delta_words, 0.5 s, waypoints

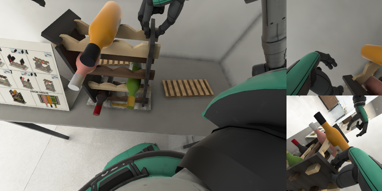R 37 147 307, -16 95 27, -99 -17 2, 8, tips 15 35 124, 24 57 126, 6 58 125, -11 43 56, -22 42 51. L -232 85 352, 18 90 40, -31 44 -84, 53, tips 15 -14 124, 24 -81 125, 6 -82 125, -10 -40 66, -22 -39 60. Base. Head -27 50. Camera 501, 6 84 54, 100 -7 0

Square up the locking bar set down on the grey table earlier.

R right 0 close 8t501510497i499493498m500496498r500500500l500500500 L left 11 down 7 near 8 tipaway 7 cw 20 tipright 3 close 23t500492500i500513500m500513500r500501500l501500500 B500500500 E501500
